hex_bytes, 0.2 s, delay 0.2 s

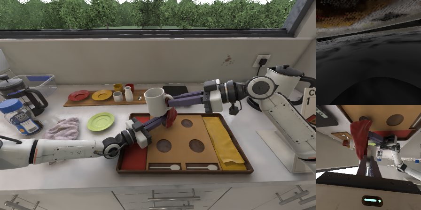R 56 286 375, -86 41 30, -33 -2 -94, 14. L 31 405 412, 79 -1 61, -61 -1 79, 2. Base. Head -3 39. Camera 469, 0 63 78, 100 0 0

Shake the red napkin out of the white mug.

800800800800800800FF881580A802800800800FFF800800800800800
